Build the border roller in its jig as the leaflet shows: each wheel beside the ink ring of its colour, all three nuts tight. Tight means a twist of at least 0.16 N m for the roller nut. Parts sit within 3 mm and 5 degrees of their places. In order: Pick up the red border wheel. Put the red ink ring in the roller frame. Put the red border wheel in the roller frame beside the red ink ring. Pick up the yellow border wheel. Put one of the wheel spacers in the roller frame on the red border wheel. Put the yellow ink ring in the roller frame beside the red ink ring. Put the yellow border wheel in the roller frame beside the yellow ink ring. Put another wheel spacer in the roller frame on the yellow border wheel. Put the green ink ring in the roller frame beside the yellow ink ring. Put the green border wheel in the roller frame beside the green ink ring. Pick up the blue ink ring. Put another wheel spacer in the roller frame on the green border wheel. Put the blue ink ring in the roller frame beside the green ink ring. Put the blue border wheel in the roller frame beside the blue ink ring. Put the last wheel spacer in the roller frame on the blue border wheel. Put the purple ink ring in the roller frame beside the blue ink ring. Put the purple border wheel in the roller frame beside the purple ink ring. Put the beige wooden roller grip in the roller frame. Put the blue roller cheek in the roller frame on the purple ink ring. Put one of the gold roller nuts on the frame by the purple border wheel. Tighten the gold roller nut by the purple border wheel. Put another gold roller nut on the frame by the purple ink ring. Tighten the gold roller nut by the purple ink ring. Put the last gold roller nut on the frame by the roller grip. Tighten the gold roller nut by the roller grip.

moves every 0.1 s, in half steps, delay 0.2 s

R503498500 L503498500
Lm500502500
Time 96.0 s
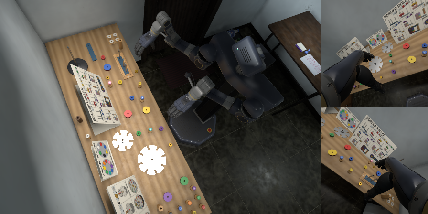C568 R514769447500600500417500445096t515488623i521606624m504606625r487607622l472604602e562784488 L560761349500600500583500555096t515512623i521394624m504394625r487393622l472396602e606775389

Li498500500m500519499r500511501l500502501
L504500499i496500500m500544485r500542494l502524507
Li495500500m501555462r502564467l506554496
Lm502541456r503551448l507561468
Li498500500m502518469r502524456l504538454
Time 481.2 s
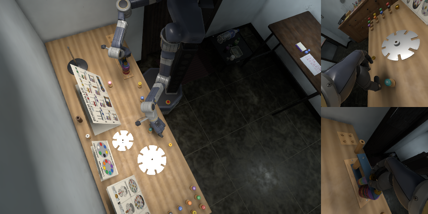C568 R474814461500600500545500589020t515529625i524563626m506564626r490540566l478539559e477745507 L536821327500600500431500573028t516483607i516423608m506457574r490460566l479461559e546801413

R501500504499576499500r500500497l501501497e486514535
R501500504500582500500i498491497m500493497r500500497
R501498504500584500500r500500497l500500498
R501498504499584501500r500500497l500500498e480522570
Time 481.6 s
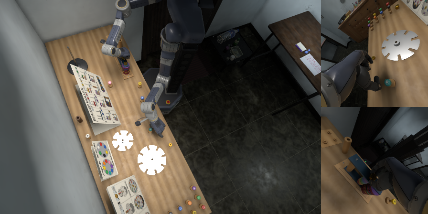C568 R474814461500600500582500558017t514531624i524563625m506563625r490540563l479540556e474748515 L536821327500600500431500573028t516483607i516423608m506457574r490460566l479461559e546801413

R501498504499580501500
R501498504499570499500r500501497l500501498
R503498503499554499500
R503498503500530500500
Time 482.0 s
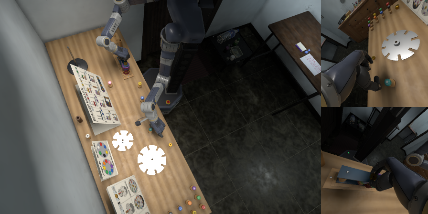C568 R474814462500600500600500499017t514531624i524563625m507563625r490540560l479540554e471753531 L536821327500600500431500573028t516483607i516423608m506457574r490460566l479461559e546801413

Rt504515496r500501498l500501498
hold
hold
Rr499501499
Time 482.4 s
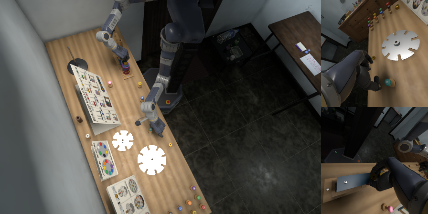C568 R474814461500600500598500480017t514531624i524563625m507563625r490541557l478541552e471755534 L536821327500600500431500573028t516483607i516423608m506457574r490460566l479461559e546801413

hold
hold
R503498506
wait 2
R501498504500498500500t503511497i499493498m499495498r500501500
R501496504500492500500t501504499i500498499m500498499
R503490503499478501500t500499500i500501500m500501500r500499500
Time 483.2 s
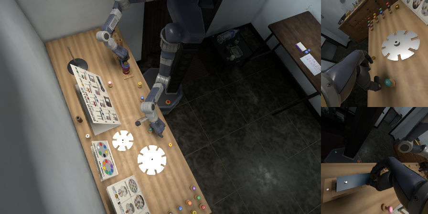C568 R474814462500600500598500480017t514531624i524563625m507563625r490542556l478542551e471755535 L536821327500600500431500573028t516483607i516423608m506457574r490460566l479461559e546801413

R501484501499462501500t500498500i500502500m501502500r500499500
R501484501500440500500t500497500i500503500m500503500
R501490501501422501500t500496500i500504500m500504500e510468423
R503494500501414501500t500494500i500505500m500506500r500499504l501498502e516468423
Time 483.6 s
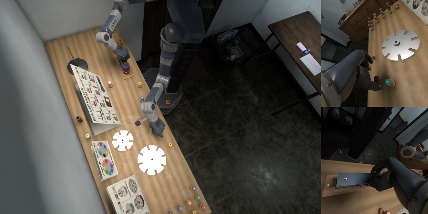C568 R474812462500600499600500503021t514529625i524565626m507565625r490541556l478542551e471752526 L536821327500600500431500573028t516483607i516423608m506457574r490460566l479461559e546801413

R504498502500412500500t501496500m500504500l501497503
R504500502500414500500r500499507l501498506
R504502502500416500500r500500505e517478454
R503510503501428501500r500500504
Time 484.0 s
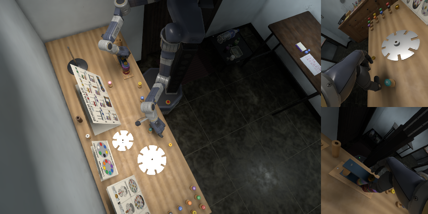C568 R474811462500600500577500564032t515524625i524570626m507570625r490540560l479539554e475747512 L536821327500600500431500573028t516483607i516423608m506457574r490460566l479461559e546801413

R503516503501446501500r500500502l500500502
R501512501500470500500r500500502l500500502
hold
hold
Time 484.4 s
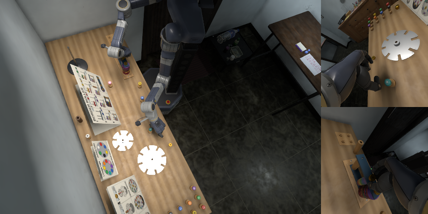C568 R474814462500600500538500593032t515523625i524570626m507570625r490540565l479539558e477745507 L536821327500600500431500573028t516483607i516423608m506457574r490460566l479461559e546801413

R503498503
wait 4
R503498503500502500500t500506500i500494500m500495500
R503498503499504501500
R501500501499506501500i500494500m500495500
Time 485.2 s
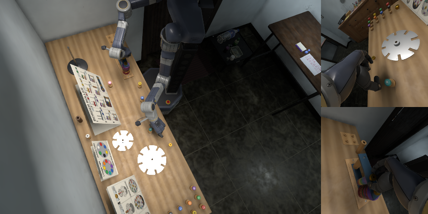C568 R474814462500600500537500593032t515524625i524570626m507570625r490540566l479539559e477745507 L536821327500600500431500573028t516483607i516423608m506457574r490460566l479461559e546801413

R501500501500506500500t500505500i500494500m500495500
R503500503500504500500t500499500i500494500m500495500
R503500503500506500500i500494500m500495500
R503500503500522500500t500505498i499498499m500499499
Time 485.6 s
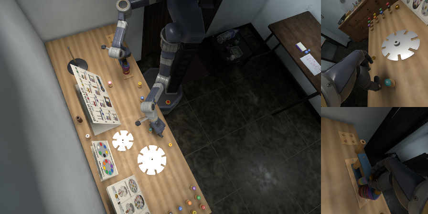C568 R474814462500600500541500591020t515529625i524563626m507564625r490540566l479539559e477745508 L536821327500600500431500573028t516483607i516423608m506457574r490460566l479461559e546801413

R501500501500538500500t501513497i499497498m499498498r500500498l500500498
R501500501499558499500t501517496i498494497m499495497r500500497l501500497e492508518
R504498502499576499500t502515496m499493497
R503498503500584500500t502513496r500500497l501501497
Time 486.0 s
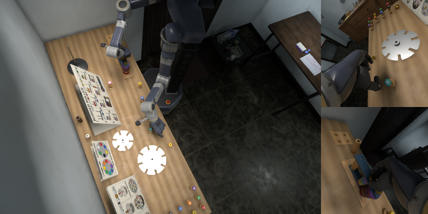C568 R474814462500600500560500580017t515530624i524561625m506564625r490540565l478539558e476747510 L536821327500600500431500573028t516483607i516423608m506457574r490460566l479461559e546801413

R503498503500584500500i499492497r500500497e483520559
R503498503499584501500t501513496l500500498
R503498503499582501500i499493498r500500497l500500498
R503498503499570499500e492520568
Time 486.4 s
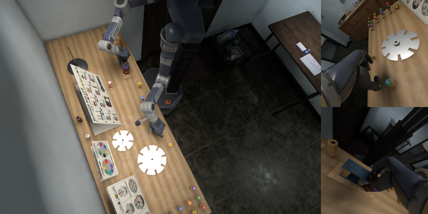C568 R474814462500600500596500529016t515531624i524561625m506563625r490540561l479540555e472752523 L536821327500600500431500573028t516483607i516423608m506457574r490460566l479461559e546801413

R501498501499552499500r500501497l500501498
R501498501500528500500
R501498501500510500500
Rr500501498l500501499
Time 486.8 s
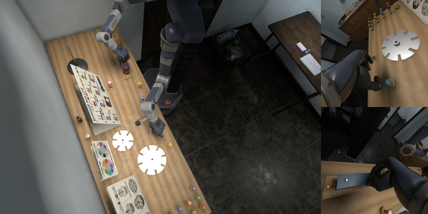C568 R474814462500600500598500482016t514531624i524561625m506563625r490541558l479540553e471755535 L536821327500600500431500573028t516483607i516423608m506457574r490460566l479461559e546801413

hold
Rt501510497i499495498m500494498r500501499
R503498503500496500500t500503499i500498499m500498499r500500501
R501496501500492500500t500499500i500501500m500501500r500499501l500499501
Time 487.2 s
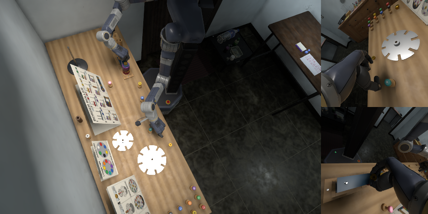C568 R474814462500600500598500480017t514531624i524561625m506563625r490542556l478541551e471756535 L536821327500600500431500573028t516483607i516423608m506457574r490460566l479461559e546801413

R501490501500478500500t500498500i500502500m500502500
R503486500499460501500t500497500i500503500m500503500
R503486500499440501500t500496500i500504500m500504500
R503490500501422501500t500495500i500507500m500504500r500500503l501499503e510468423
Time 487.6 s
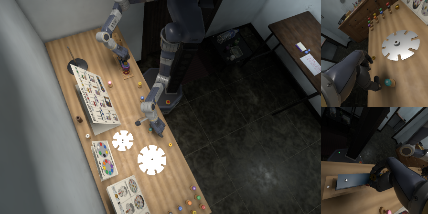C568 R474812462500600499600500497022t514528624i524563625m506566625r490541557l478540552e471754530 L536821327500600500431500573028t516483607i516423608m506457574r490460566l479461559e546801413

R503496500501414501500r500499504l501499504e514466421
R503498503501414501500t501498500l500499503
R503500503500414500500r500500505l500500502
R503502503500416500500l500500502e517480454
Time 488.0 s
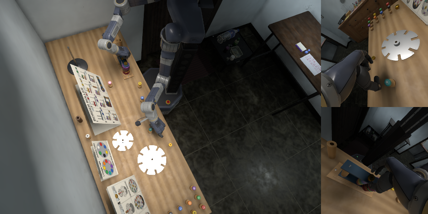C568 R474811461500600500582500557031t514524624i524570625m506569625r490540561l478539556e474748515 L536821327500600500431500573028t516483607i516423608m506457574r490460566l479461559e546801413

R503510503501428501500
R503516503501446501500r500500502l500500502
R501512501500470500500
Rl501500502
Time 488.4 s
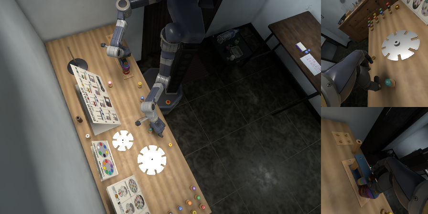C568 R474813462500600500540500591032t515523624i524570625m506569625r490540565l478539558e477745507 L536821327500600500431500573028t516483607i516423608m506457574r490460566l479461559e546801413

hold
hold
R501500501500502500500t500505500i500495500m501496500
R501498501500504500500
R501498501500506500500m500495500
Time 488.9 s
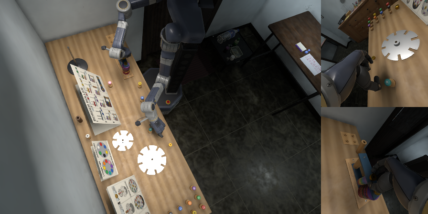C568 R474814461500600500537500593032t515523624i524570625m506569625r490540566l479539560e477745507 L536821327500600500431500573028t516483607i516423608m506457574r490460566l479461559e546801413

R499498501499506501500t500504500i499495500m500495500
R500498503499506501500m500495500
R501498501500508500500t500504500i500498500m500501500
R501500501500520500500t500501499m500498499
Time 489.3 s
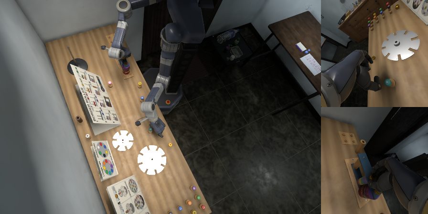C568 R474814461500600500540500591021t515529624i524564625m506565626r490540566l479539560e477746507 L536821327500600500431500573028t516483607i516423608m506457574r490460566l479461559e546801413

R501500501500538500500t501506498i499496499m500496498r500500499l500500499
R501500501500560500500t501510497i499493498m499492497r500500497l500500497e494508517
R503498503500576500500t501508498i499494498m499493498
R503498503497582500500t502508498r500500497l501500497
